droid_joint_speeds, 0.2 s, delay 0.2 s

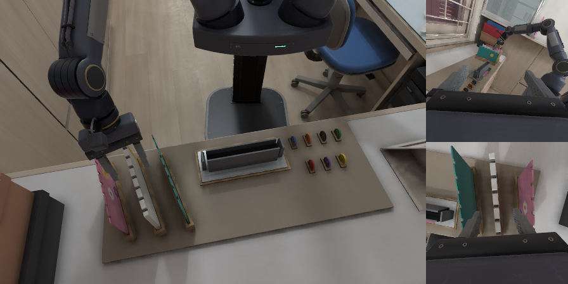R joints 17 47 4 67 -10 46 -39, 645 -334 169, 31 16 -94, 45 -89 0, 62. L joints 65 14 -4 113 50 103 48, 294 340 339, 48 -88 -7, -83 -47 31, 110. Torso joints 530. Camera 887 -114 684, -52 -5 -85, -3 100 -4

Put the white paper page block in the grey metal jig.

[0.01, 0.04, 0.00, 0.02, 0.00, -0.06, -0.01, 0.69, 0.00, 0.00, 0.00, 0.00, 0.00, 0.00, 0.00, 0.00, 0.000]
